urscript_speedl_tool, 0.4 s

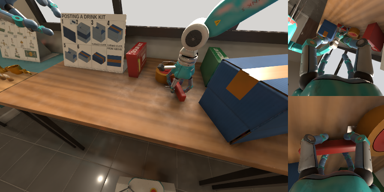R 151 277 348, 0 99 13, 67 -9 74, 54, tips 0 -34 123, 34 0 123, 0 34 123, -34 0 123. L -227 22 281, 82 57 -8, -53 80 28, 54, tips 0 34 123, 34 0 123, 0 -34 123, -34 0 123. Base. Head 6 44. Camera 306, 0 69 72, 100 0 0

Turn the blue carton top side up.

speedl(in_tool([0.012, 0.013, -0.160, 0.03, 0.00, 0.03]), a=5) # right
rq_move(146) # right
set_thumb([0.000, 0.000, 0.000]) # right
set_index([0.000, 0.000, 0.000]) # right
set_middle([0.000, 0.000, 0.000]) # right
set_ring([0.000, 0.000, 0.000]) # right
speedl(in_tool([-0.004, 0.002, 0.001, -0.01, 0.00, 0.56]), a=5) # left
rq_move(144) # left
set_thumb([0.000, 0.000, 0.000]) # left
set_index([0.000, 0.000, 0.000]) # left
set_middle([0.000, 0.000, 0.000]) # left
set_ring([0.000, 0.000, 0.000]) # left
set_base([0.000, 0.000, 0.000])
set_head([0.00, 0.00])
